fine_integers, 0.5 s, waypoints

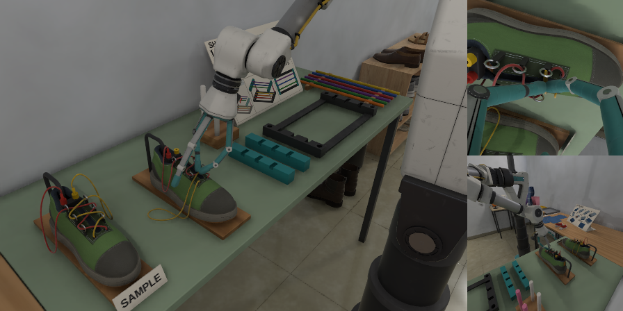R 490 -40 915, 16 29 -94, -94 33 -5, 64, tips 0 -3 198, 4 3 199, -93 53 196. Camera -10 487 1419, 51 -67 -54, -80 -61 1
48993,-3971,91465,-16497,23039,2108,6425,0,-347,19828,426,324,19898,-9257,5316,19556

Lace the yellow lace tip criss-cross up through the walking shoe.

49037,-4679,91496,-16502,23038,2111,6408,0,329,19615,-93,-609,19536,-9196,5343,19543
